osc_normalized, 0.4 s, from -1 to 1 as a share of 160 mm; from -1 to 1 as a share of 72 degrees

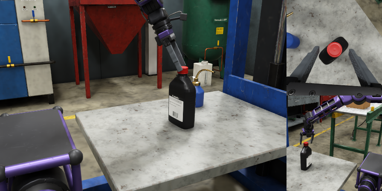R 740 153 231, 35 -28 -89, -64 -77 -1, 73. Camera 223 -686 432, 38 87 -31, 92 -40 -1

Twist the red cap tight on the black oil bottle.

[-0.196, 0.065, 0.354, 0.001, -0.003, 0.119, -1.00]
